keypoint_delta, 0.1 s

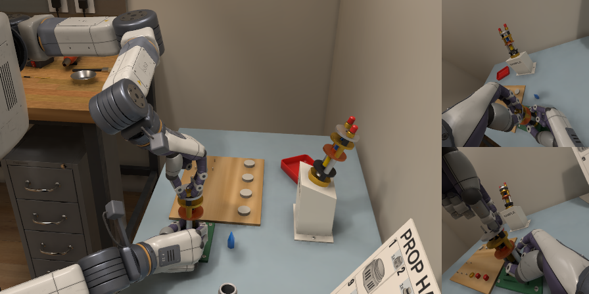R -57 611 744, 15 36 92, 99 -12 -12, 7, tips 22 31 124, 17 63 125, 6 43 72, -10 40 64, -21 39 58. L -60 511 731, 2 100 1, -84 2 -54, 5, tips 15 -37 125, 23 -57 125, 6 -57 125, -10 -43 56, -22 -42 51. Base. Camera 1475, 0 50 87, 100 -1 0

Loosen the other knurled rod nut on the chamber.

R501511501493504499502504498t493499500i498500500m500500500r500500500l500500499 L501502500505500503495500498t501490497i499506498m500505498r500500500l501501501 B500500500
